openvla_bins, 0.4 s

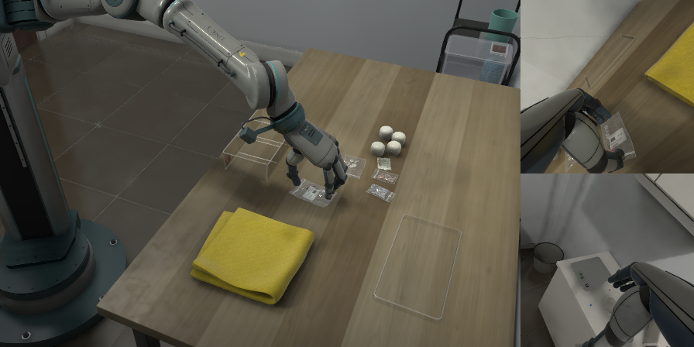R -617 -168 674, -1 77 63, 4 63 -77, 93, tips 15 -10 122, 21 103 119, 4 105 123, -13 105 119, -28 101 98. L 102 24 965, 3 70 71, -89 -31 34, 52, tips 15 -14 122, 21 -81 123, 4 -81 123, -13 -81 119, -28 -83 106. Camera 658, 1 -77 -63

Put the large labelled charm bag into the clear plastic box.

128 128 128 128 128 128 255 128 128 128 128 128 128 128 128 128 128 128 128 128 128 128 129 132 134 130 140 136 129 128 127 128 128 128 128 127 129 128 128 128 128 128 128 128
